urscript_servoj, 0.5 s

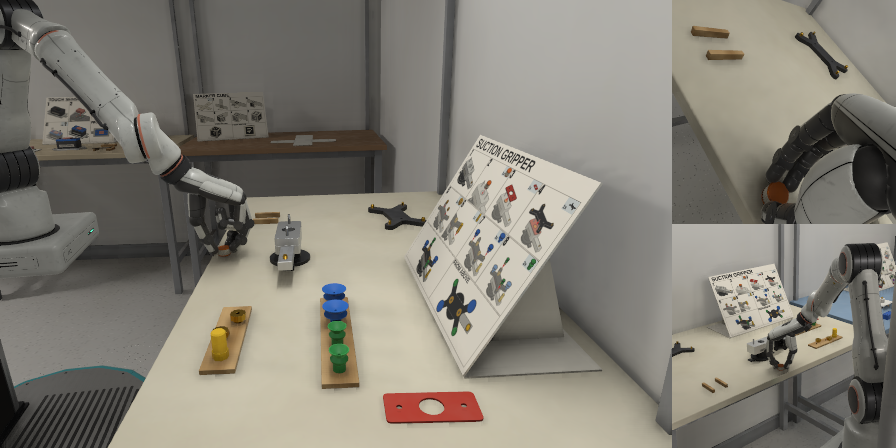R joints 38 21 107 39 51 -111, 586 -237 881, 3 1 -100, 91 40 3, 19, tips 21 44 177, 34 84 178, 9 85 178, -14 58 86, -30 58 77. Torso joints 455. Base. Camera 696 -1262 1253, 13 94 -31, 99 -15 -2
servoj([0.6573, 0.3687, 1.8672, 0.6737, 0.8968, -1.9435])
rq_move(219)
set_thumb([0.021, 0.044, 0.177])
set_index([0.034, 0.084, 0.178])
set_middle([0.009, 0.085, 0.178])
set_ring([-0.014, 0.058, 0.086])
set_little([-0.030, 0.058, 0.077])
set_torso([0.455])
set_base([0.000, 0.000, 0.0000])

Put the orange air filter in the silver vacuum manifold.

servoj([0.6330, 0.4281, 1.6306, 0.5008, 1.0608, -1.8286])
rq_move(248)
set_thumb([0.023, 0.057, 0.174])
set_index([0.033, 0.077, 0.176])
set_middle([0.009, 0.080, 0.176])
set_ring([-0.015, 0.059, 0.080])
set_little([-0.031, 0.059, 0.072])
